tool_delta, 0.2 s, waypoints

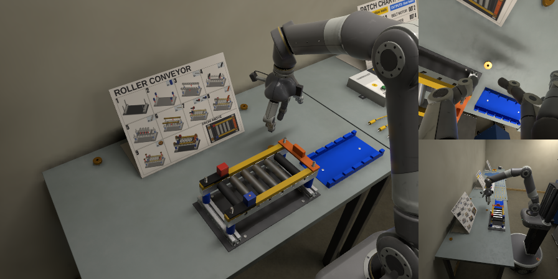R 209 694 852, 1 100 1, 55 -1 83, 42, tips 0 -34 176, 30 124 157, 0 32 178, -30 125 157. Base. Camera 1635, -1 67 74, 100 1 0

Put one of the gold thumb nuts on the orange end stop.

R500498550498500511501t500500500i500500500m500500500r500500500 B500500500
